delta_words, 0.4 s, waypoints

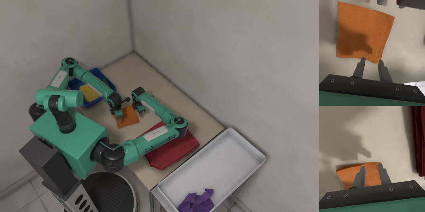R -142 1478 1087, -3 100 -1, 45 1 -89, 34. L -277 1474 1043, 3 100 2, 41 0 -91, 34. Base. Camera 1543, 0 79 61, 100 0 0

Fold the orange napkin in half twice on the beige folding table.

R right 31 up 42 near 6 tipaway 1 ccw 10 tipright 2 open 8 L left 34 up 41 away 18 tipnear 1 ccw 8 tipleft 2 open 6 B500500500
